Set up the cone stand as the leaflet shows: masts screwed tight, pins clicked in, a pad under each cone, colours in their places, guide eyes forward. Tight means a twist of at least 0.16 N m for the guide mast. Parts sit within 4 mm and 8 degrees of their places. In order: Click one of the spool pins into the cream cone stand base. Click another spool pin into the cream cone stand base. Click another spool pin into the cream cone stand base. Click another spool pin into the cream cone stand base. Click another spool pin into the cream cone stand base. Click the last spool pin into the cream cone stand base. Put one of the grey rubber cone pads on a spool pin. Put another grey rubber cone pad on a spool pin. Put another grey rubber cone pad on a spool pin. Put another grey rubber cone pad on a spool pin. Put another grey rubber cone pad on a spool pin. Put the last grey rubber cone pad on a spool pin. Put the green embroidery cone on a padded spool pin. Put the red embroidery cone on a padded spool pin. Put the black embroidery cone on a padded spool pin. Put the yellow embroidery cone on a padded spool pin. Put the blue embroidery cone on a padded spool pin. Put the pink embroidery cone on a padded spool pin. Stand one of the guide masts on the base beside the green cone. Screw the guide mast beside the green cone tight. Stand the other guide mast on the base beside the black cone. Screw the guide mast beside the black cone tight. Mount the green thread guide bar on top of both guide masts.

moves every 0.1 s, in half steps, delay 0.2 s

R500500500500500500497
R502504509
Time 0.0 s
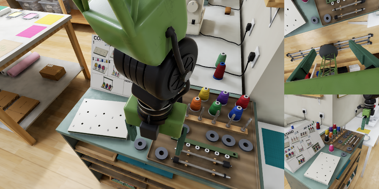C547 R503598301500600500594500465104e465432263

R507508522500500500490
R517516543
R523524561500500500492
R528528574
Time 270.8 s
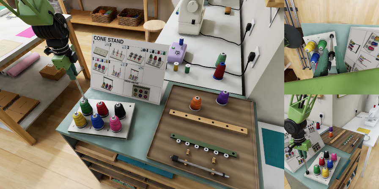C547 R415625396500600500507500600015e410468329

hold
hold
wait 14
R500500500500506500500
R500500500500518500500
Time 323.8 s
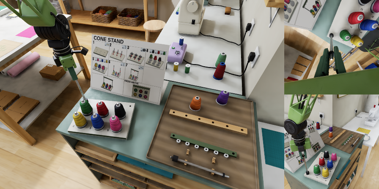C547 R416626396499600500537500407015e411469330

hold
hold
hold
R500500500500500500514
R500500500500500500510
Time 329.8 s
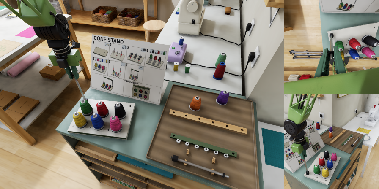C547 R416626396499600499600500492015e411469330

R500500500500498500515
R500500500500498500510
hold
hold
hold
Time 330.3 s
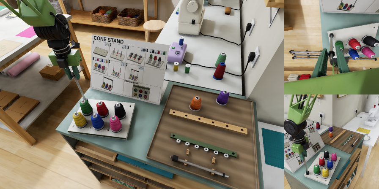C547 R416626396499600499600500493026e411469330

hold
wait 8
R500484500
R500464500500500500504
R502442498
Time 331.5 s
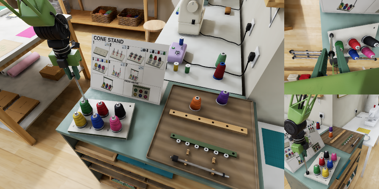C547 R416625397499600499600500493025e411468329

R507430495500502500500
R523438489500508500497
R539454480500516500500
R560478471500524500500
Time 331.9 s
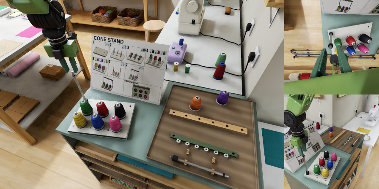C547 R419611395500600499599500489027e411460322

R574494462500528500500
R582502457500530500500
R582504457500532500500
R579502461502532498500
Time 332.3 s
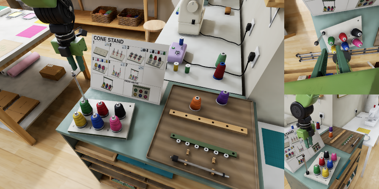C547 R433610388499600499596501471026e421456317

R576502462500528498503
R560500469500522498500
R542502479500516500496
R521500488
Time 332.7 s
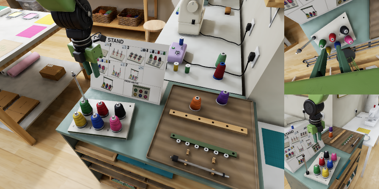C547 R449610380500600500588500452029e431454313

hold
hold
hold
hold
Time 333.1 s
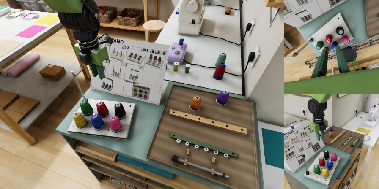C547 R451610378500600500586501449024e433453312

hold
B500500495
B500500481
B500500463
B500500449
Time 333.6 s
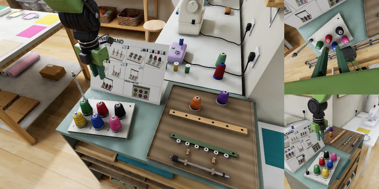C547 R455610377500600500585500448024e435453311

B500500444
B500500448
B500500460
B500500479
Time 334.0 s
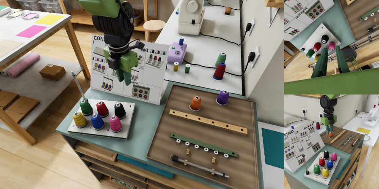C547 R488610364500600500575501434024e455453303

hold
hold
hold
hold
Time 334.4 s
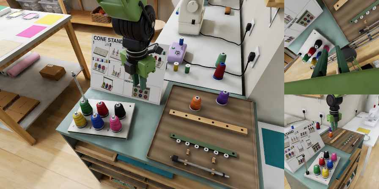C547 R491610362500600500574500432024e459453301

hold
hold
R505502495500504502500
R511506488499508504500
R519512480499514504500
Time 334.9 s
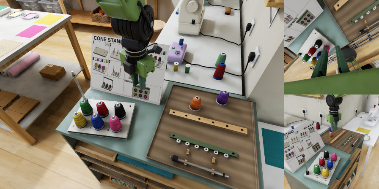C547 R491610362500600500573500432024e460453301

R525516473499520506500
R530520468498526510500
R533522464498528510500
R538524461498530510500
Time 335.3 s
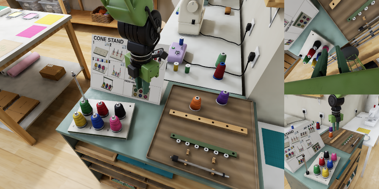C547 R496613357496600500565503424024e466455300

R538524459497532512500
R538526459497532512500
R538524459495532511500
R536522459495532511500
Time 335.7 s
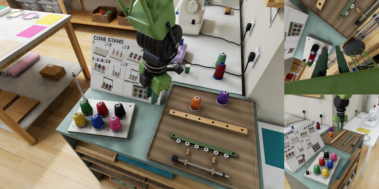C547 R504618348487599500545506411024e476459297

R538524459497532512503
R538526461497532512500
R537524463497532512497
R537522463498532510500
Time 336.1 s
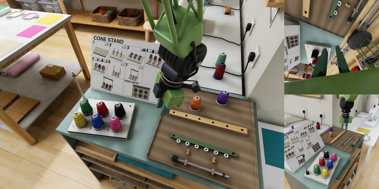C547 R512623340479598501522506403027e488463293

R540524460498532510500
R540524460497532512500
R542522460497532512500
R541522462497532512500
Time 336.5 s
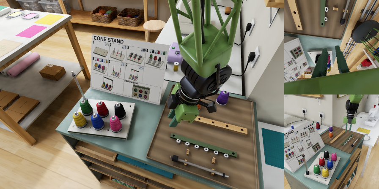C547 R520629331472596505498505400023e499467288

R539524462497532512500
R539530464499526514503
R539534466502520519503
R541544464506514526495
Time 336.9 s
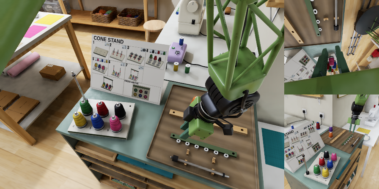C547 R529634322464593512473501404026e510473281

R543550463509508531500
R543552463511504531500
R541552466512504529500
R535556471512504527500
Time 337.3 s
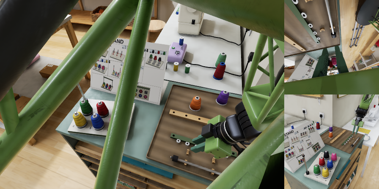C547 R538644314447582520466500406021e528488274

R528560476509504525500
R514562485505502515500
R502560492503500505503
R494546499500500500503
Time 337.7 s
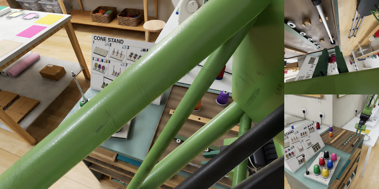C547 R544655309435571526463500407021e542507270

R494532501500500500495
R496516501
R500506500
hold
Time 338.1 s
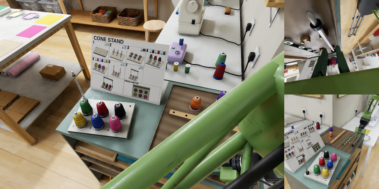C547 R543665309434570526463500407019e544514271

R500500500
hold
hold
hold
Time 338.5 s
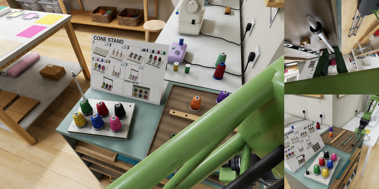C547 R543665309434571526463500407019e544513271

hold
R502502502
R503504507
R501508506
R500510502
R500510500
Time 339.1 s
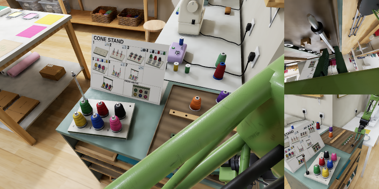C547 R543665310434571526463500407019e544514272

R500512500
R500512500
R500512500
R500512500
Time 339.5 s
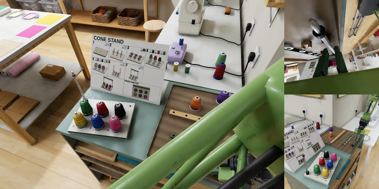C547 R543667310434571526463500407019e545516272

R500508500
R500504500
hold
hold
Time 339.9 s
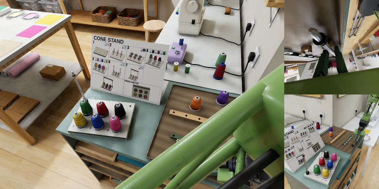C547 R543670310434571526463500407019e545518272

R500500500500500500496
hold
R500498500500500500481
hold
R500500500
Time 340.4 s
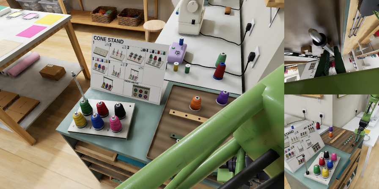C547 R543670310434571526463500407010e545518272

hold
hold
hold
R502486500
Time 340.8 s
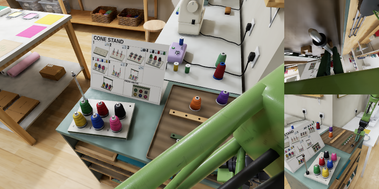C547 R543670310434571526463500407009e545518272

R502472500
R500456502
R496448507498500498500
R494442519494500488500
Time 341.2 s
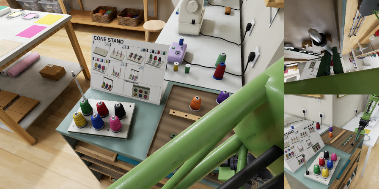C547 R543664310434571526463500407009e544513271

R489440528491500477500
R489440539488502471500
R487438540487502468500
R486438542487500468500
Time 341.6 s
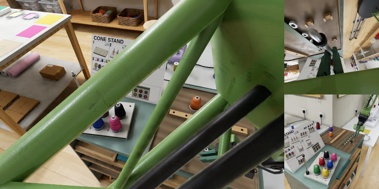C547 R541650317448583521462500407009e533497275

R486436542487500468500
R488440542487500468500
R489442540488500471500
R490448535489500475500
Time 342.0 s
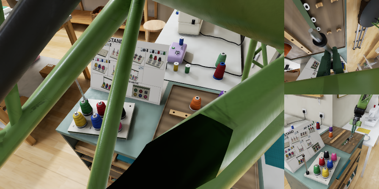C547 R539638324466593514462500407009e515479281

R493456529491502477500
R495466521494502482500
R496474516496500489500
R498486508
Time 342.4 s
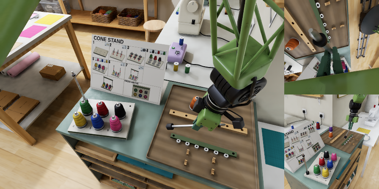C547 R537629331482598508462500408009e503469285

hold
R500500502500500500500
R500500500
B500500502
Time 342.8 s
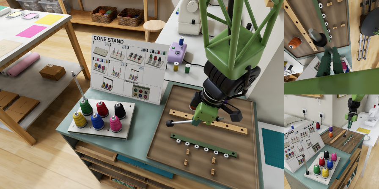C547 R537627332484598507462500408009e501467285

B500500511
B500500528
B500500543
B500500549
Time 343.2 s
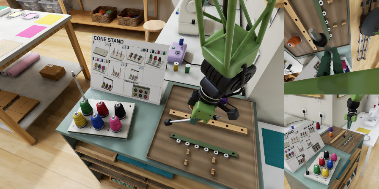C547 R532627337483598507465501406009e497467289

B500500543
B500500526
hold
hold
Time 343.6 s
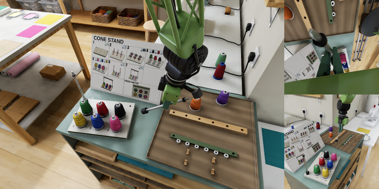C547 R511627353483599504477500403009e483467301

R500500500500500500500
hold
hold
hold
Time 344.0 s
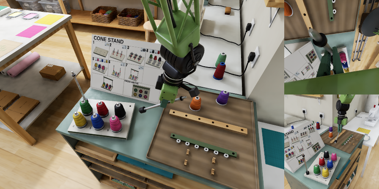C547 R512627352483599504477500403009e484467301

hold
R495498505499500496500
R487498511498500491500
R481496520497500485500
R478494526496500481500
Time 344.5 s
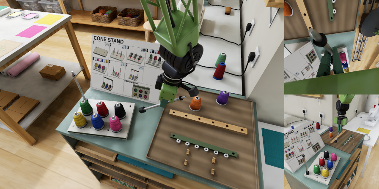C547 R511627353485599504477500403009e481467302

R471490530493500476500
R466490533492500472500
R465490537493500470500
R465490537493500470500
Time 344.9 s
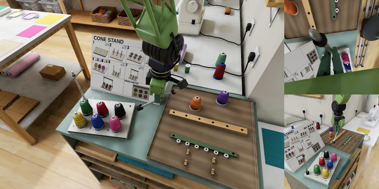C547 R506625359500600500477500403009e470465307

R463488537493500470500
R462488539493500468500
R462486541492500465500
R460486540492500465500
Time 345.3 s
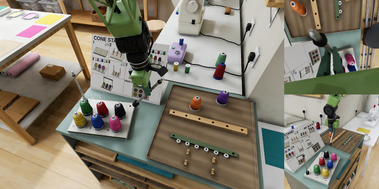C547 R498623366522597495477500403009e455464315

R458484540491500467500
R459482538491500467500
R458482540492500465500
R458482540493500466500
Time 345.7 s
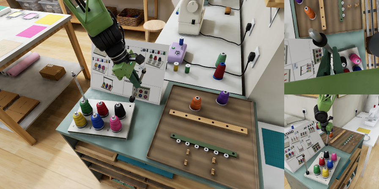C547 R489620375545589489477500403009e440467323

R461492534493500468500
R469506530492500472500
R479534522494500482500
R487560511
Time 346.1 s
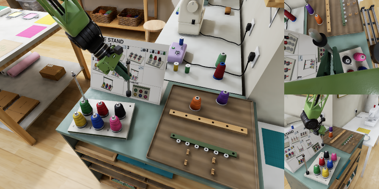C547 R481617383565575485477500403009e426474332

R495568505
R498564502
R498552500
R500536498
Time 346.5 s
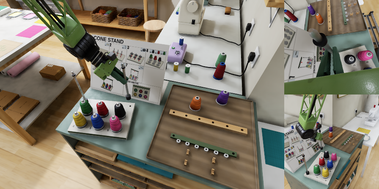C547 R478630385569571483477499403009e425486340

R498520498
hold
hold
hold
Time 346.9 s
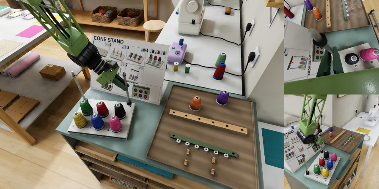C547 R478636385568571484477500403009e426489342

hold
R504500501
R507502504
R508506502
R504506501
R502506500
